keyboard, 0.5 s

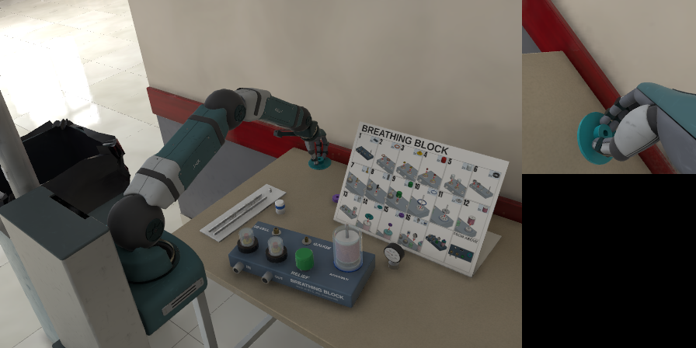R 82 919 1481, 7 100 -2, 49 -2 87, 21, tips 15 28 124, 21 63 125, 4 64 125. Base. Camera 996, -6 54 84, 99 12 0

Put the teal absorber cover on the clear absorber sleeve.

> r49 s78 e4 x15
